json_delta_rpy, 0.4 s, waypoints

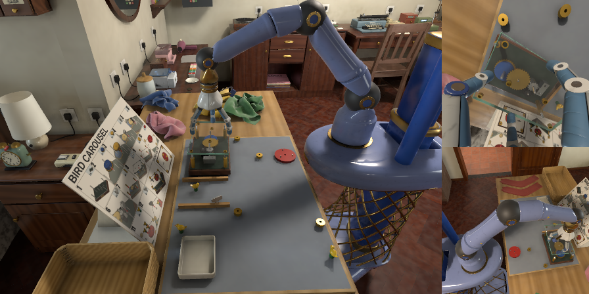R 588 0 132, -1 -3 -100, 8 100 -3, 113, tips 0 -50 148, 65 27 148, -68 28 148. Base. Camera 556 849 648, 0 -81 -58, -100 2 -3

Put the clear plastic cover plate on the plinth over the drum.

{"arm": {"position": {"x": 7.7, "y": -16.1, "z": -12.0}, "rotation": {"roll": -0.1, "pitch": -0.4, "yaw": 3.1}, "grip": 0.70, "thumb": {"thumb_x": 0.0, "thumb_y": -0.1, "thumb_z": 0.0}, "index": {"index_x": -28.8, "index_y": -5.3, "index_z": 2.1}, "middle": {"middle_x": 29.1, "middle_y": -6.2, "middle_z": 3.1}}, "base": {"forward": 0.0, "left": -0.4, "turn_left": 0.0}}
